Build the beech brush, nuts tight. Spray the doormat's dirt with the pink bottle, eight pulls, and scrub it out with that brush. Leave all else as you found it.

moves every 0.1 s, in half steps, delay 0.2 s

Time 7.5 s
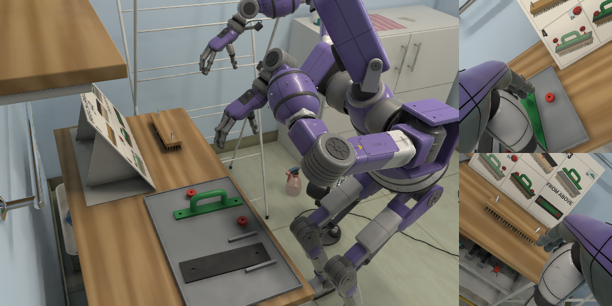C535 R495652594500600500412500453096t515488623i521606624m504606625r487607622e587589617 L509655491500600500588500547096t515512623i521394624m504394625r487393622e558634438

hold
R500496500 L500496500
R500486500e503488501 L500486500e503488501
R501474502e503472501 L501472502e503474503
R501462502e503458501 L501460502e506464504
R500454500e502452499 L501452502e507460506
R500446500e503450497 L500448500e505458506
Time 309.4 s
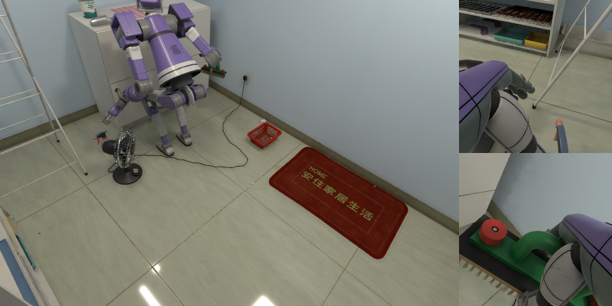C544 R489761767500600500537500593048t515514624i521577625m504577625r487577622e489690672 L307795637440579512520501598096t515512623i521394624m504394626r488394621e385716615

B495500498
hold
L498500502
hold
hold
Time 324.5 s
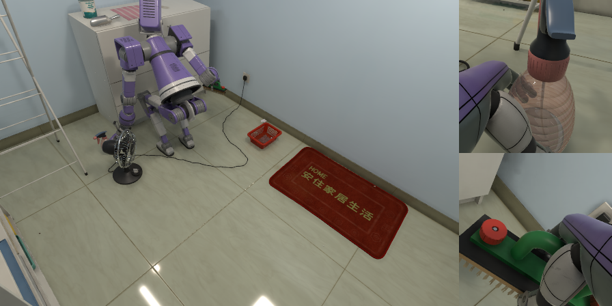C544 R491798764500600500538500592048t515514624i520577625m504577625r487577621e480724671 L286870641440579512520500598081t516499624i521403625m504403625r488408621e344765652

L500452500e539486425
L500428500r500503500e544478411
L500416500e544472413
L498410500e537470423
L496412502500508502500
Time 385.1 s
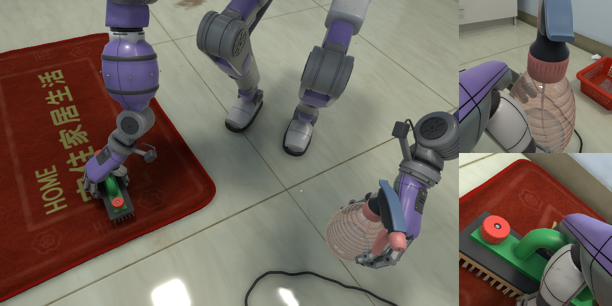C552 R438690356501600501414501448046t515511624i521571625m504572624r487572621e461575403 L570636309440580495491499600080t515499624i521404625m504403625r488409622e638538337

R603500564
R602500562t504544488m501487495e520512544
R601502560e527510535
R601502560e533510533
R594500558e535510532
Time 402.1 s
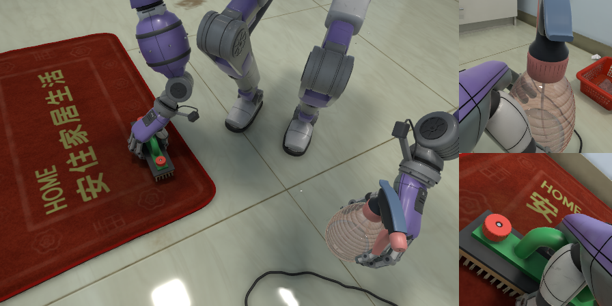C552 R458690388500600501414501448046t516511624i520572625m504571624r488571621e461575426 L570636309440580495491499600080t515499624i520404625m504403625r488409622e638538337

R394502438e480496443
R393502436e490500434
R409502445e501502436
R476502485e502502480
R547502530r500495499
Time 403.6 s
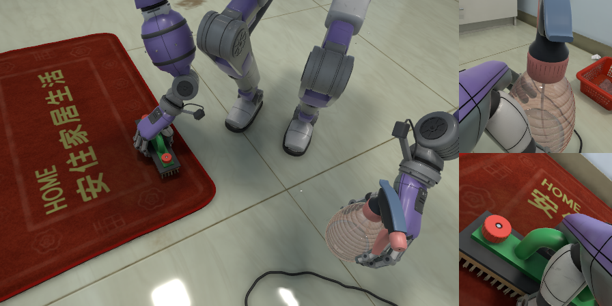C552 R461690390501600501414501448046t514510624i520571625m504571624r488571621e461575427 L570636309440580495491499600080t515499624i521404625m504403625r487409622e638538337

R396504439e477498451
R394504438e483498445
R394504438
R404504444
R473504484
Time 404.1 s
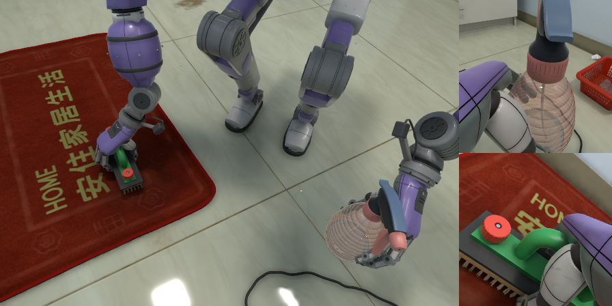C552 R438690376501600501414501448046t515510624i520571625m504570624r487571621e455573418 L570636309440580495491499600080t515499624i521404625m504403625r487409622e638538337

R547504530
R592504557t504545487m501489497r501493498
R605504563
R604504561e521506541
R605504563e527508535
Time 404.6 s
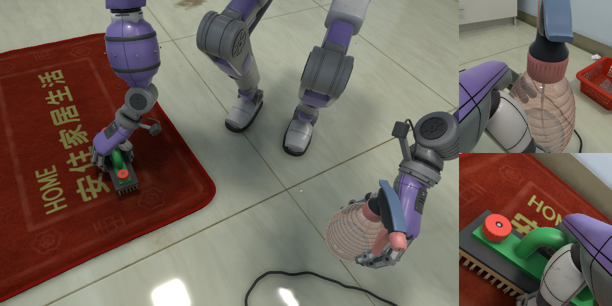C552 R441690379500600501414500448046t515511624i521572625m504572624r488572622e455573418 L570636309440580495491499600080t515499624i521404625m504403625r487409622e638538336

R605504565e533510535
R594504556t502543488i500474492e536510530
R529504515e511504507
R456504471e482498479
R409504445
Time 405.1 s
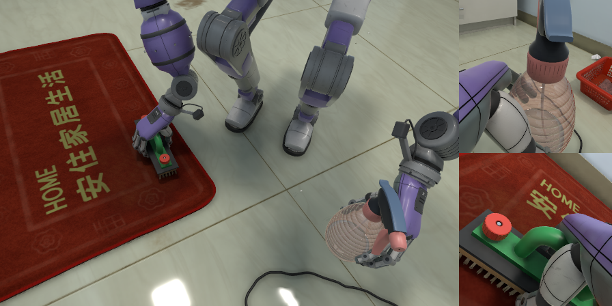C552 R464690393500600501414500448046t516512624i521572625m504572625r488572622e462575427 L570636309440580495491499600080t515499624i521404625m504403625r487409622e638538337

R394504438
R394504438t502545487i498477493r500495499
R394504438
R391502436
R409500445
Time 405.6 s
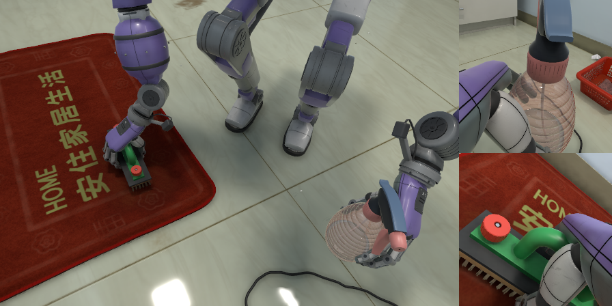C552 R443690379501600501415501448046t516510624i521571625m505571624r488571621e456573421 L570636309440580495491499600080t515499624i521404625m504403625r487409622e638538337

R473500484
R548502530e500502523
R589502556i500475492r500493498e505504545
R602502562e513504550
R600502563e522510545
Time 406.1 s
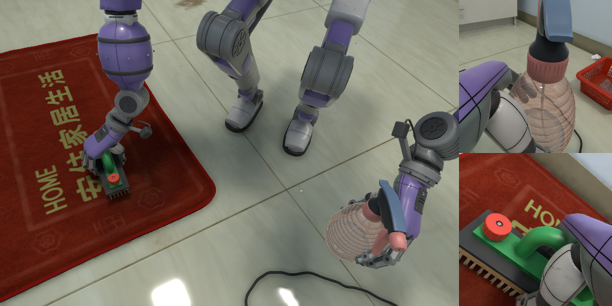C552 R436690376500600501414501448046t516511624i520572625m504572625r488572622e455573415 L570636309440580495491499600080t515499624i521404625m504403625r487409622e638538336

R603502564e527510541
R602502562e533512535
R591502553t501544488m500488496
R525502510
R461502473
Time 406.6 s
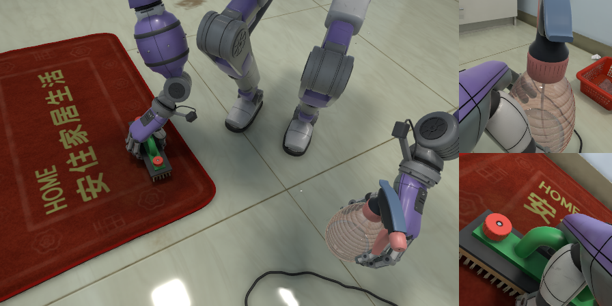C552 R463690392500600501414500448046t516511624i520572625m504572625r487572622e462575427 L570636309440580495491499600080t515499624i521404625m504403625r487409622e638538337

R448502465
hold
R495502498
R495502498
R495500498 L501496502500502500500
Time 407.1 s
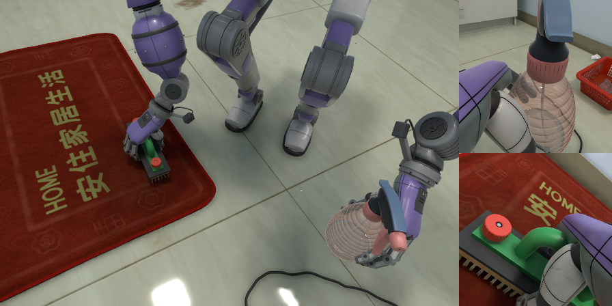C552 R458690388501600501414501448046t515511624i520571625m504571624r487571621e460574426 L570636309440580495491499600080t515499624i521404625m504403625r487409622e638538337

R495490498 L500484506500512500500
R496474499 L500468513500524500500
R497442499 L501458516500530500500
R496416501e434454536 L501456516500532500500
R482406515500502500500e427444538 L501456516502532499500
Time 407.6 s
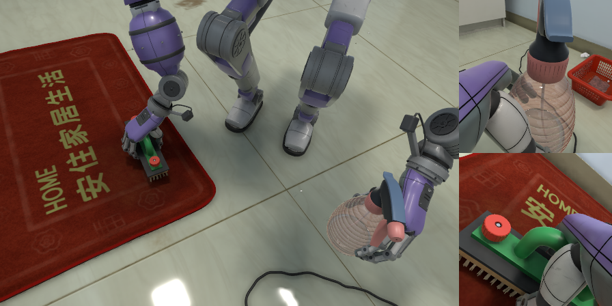C552 R457685388501600501414501448046t515511624i520572625m504571625r487571621e455571429 L570631311440580504505499600080t515499624i521404625m504403625r487409622e641532336

R466418531500504500500e435440539 L500458517503530501500
R447432548500506500500e442438541 L500456519501532502500
R439448555498508501500e451440536 L500458519501532502500
R432454560498510501500e454438533 L500458517500530500500
R433456562500510500500e457434530 L500456517502530499500
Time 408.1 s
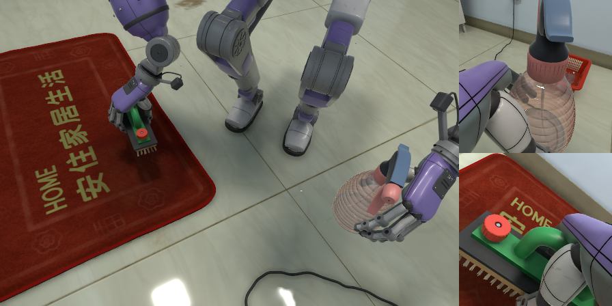C552 R447665397500600501412500452046t515511624i520572625m504571625r487572621e438556439 L571620317443580521533499594080t515499624i521404625m504403625r487409622e646520337

R433458562500508500500t500544488r501494499e462436524 L500458519503530501500
R433458564500508500500 L500460517501530502500
R433456562500508500500 L500462517500530500500
R434458559500508500500 L501468515500526500500
R437462556500508500500 L501478510502518499500
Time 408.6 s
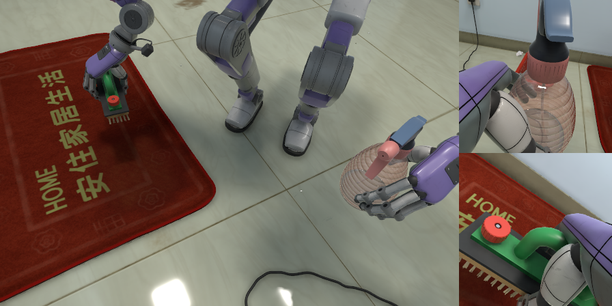C552 R431655412500600500409500459046t514511624i520572625m504572625r488572622e430542445 L571610321450580534555498583080t515499624i521404625m504403625r487409622e648513339

R445466549500508500500 L498486507503510501500
R461476535
R476486521501502502500 L501498502
R491494510t503544488
hold
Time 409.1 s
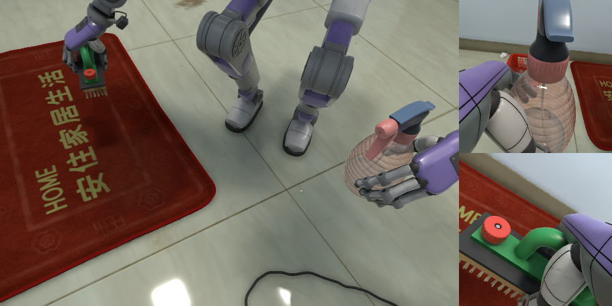C552 R417647424500600500407500464046t513511624i520572625m504572625r488572622e425528448 L571606323455579540564498576080t515499624i521404625m504403625r487409622e649509340

hold
hold
hold
hold
R501498502
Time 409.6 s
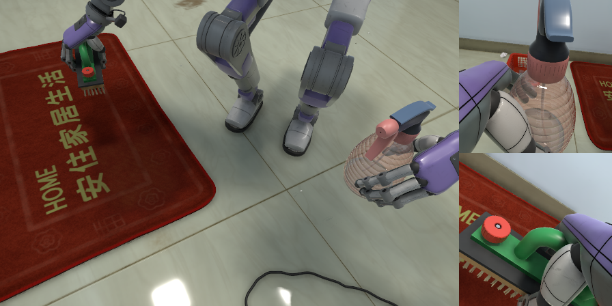C552 R417647424500600500407500464046t514511624i520572625m504572625r488572622e425528448 L571606323455579541564498576080t515499624i521404625m504403625r487409622e649509340

Lt503456493m499515499r501503501
hold
Lr501504500
Rt504544488m500487495
R505500496 Lr501505500
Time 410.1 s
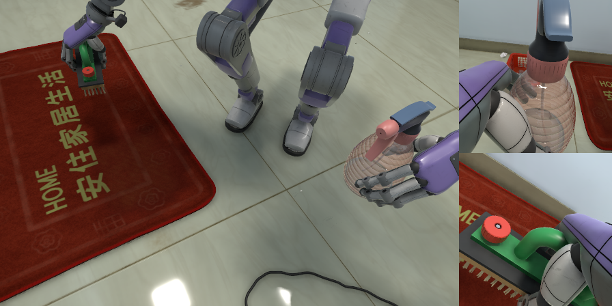C552 R417647424500600500407500464046t514511624i520572625m504572625r488572622e425528448 L571606323455579541564498576080t515499624i520404625m504403625r488409622e649509340

R528510471500498500500 Lr501503500
R557522444500494500500
R571530431500492500500e520560485
R575532429500492500500
R573530430500492500500
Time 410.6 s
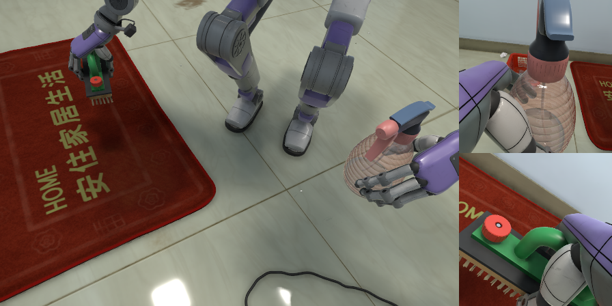C552 R425650417500600500408500462046t515511624i520572625m503571625r488572622e426532447 L571606323455579541564498576080t516499624i520404625m503403625r488410622e649509340

R576530431502492499500
R571530431502492499500
R575532429500492500500e538566470 Lt501456493i500531500
R572530433501492502500e541564465
R576530431500492500500e545564459
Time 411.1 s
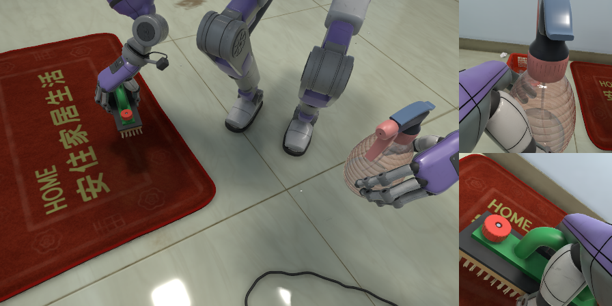C552 R446660397499600501411500454046t515511624i520572625m503571625r488572622e436552441 L571606323455579541564498576080t516499624i520404625m503403625r488410622e649509340

R573530430500492500500
R571532431500492500500
R565542437500494500500
R557558446500494500500e562552447
R539578465e568550445
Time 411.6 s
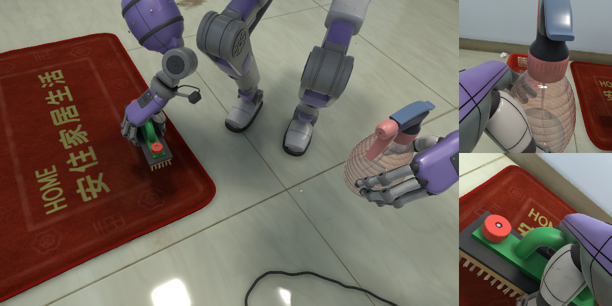C552 R464669379499600501414499449046t515511624i520572625m503571625r488572622e449568430 L571606323455579541564498576080t516499624i521404625m503403625r488410622e649509340

R514586485e566540454
R504570499e555528468
R500544500e538520474
R499526503
R500518500 Lt500456493m501515499r500504500
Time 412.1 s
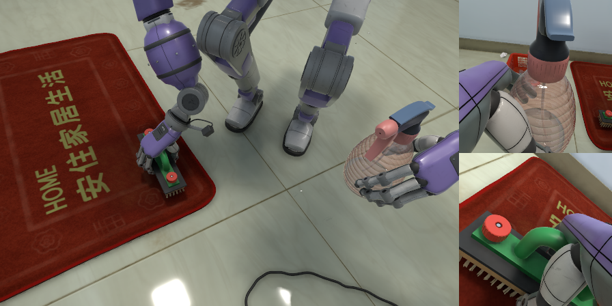C552 R469688375499600501415499447046t515511624i520572625m503571625r488572622e465577419 L571606323455579541564498576080t516499624i521404625m503403625r488410622e649509340

R501514502
R500510500
R500512500502500499500
R500514500
Rt504545487i500477492m501490497
